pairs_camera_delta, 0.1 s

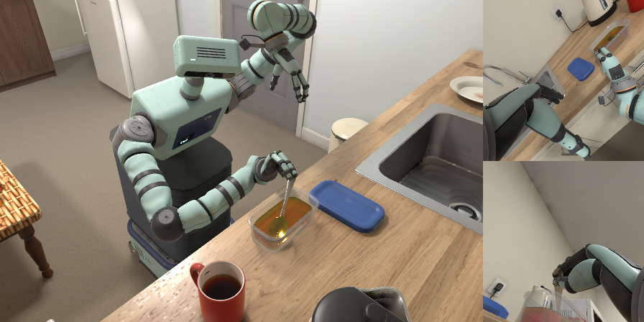R 116 35 854, 43 49 -75, -21 -76 -62, 0, tips 13 34 104, 20 42 105, 5 43 105. L 121 -183 990, 0 80 60, -71 -42 56, 81, tips 13 10 103, 18 -89 104, 3 -90 105. Camera 616, 0 -80 -60

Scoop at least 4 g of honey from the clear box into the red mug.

R: position x=+0 y=+2 z=+2 rotation rx=-1.0 ry=-0.3 rz=+0.4 grip=+1 thumb thumb_x=+6 thumb_y=+27 thumb_z=-14 index index_x=-5 index_y=-18 index_z=-10 middle middle_x=-1 middle_y=-13 middle_z=-9 | L: position x=+0 y=+0 z=+0 rotation rx=+0.1 ry=+0.0 rz=+0.0
